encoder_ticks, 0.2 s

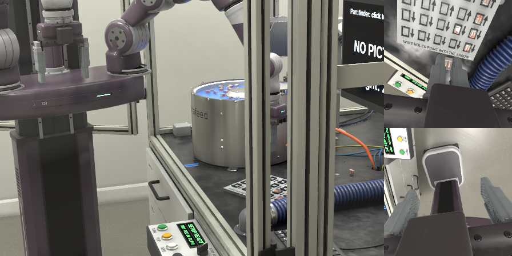R joints -19 1 4 121 0 54 19, 338 -93 402, 0 0 -100, 0 -100 0, 94. L joints 35 42 25 83 0 30 74, 412 438 149, -1 0 -100, 95 32 -1, 12. Torso joints 779. Base. Camera 1789 -535 673, -85 46 -27, 48 88 -4
1832,2063,2091,3422,2048,2664,2264,94,2448,2527,2332,2992,2044,2393,2886,12,779,0,0,2048

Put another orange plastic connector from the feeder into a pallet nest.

1832,2063,2091,3423,2048,2664,2264,94,2431,2619,2339,2928,2053,2356,2862,9,779,0,0,2048
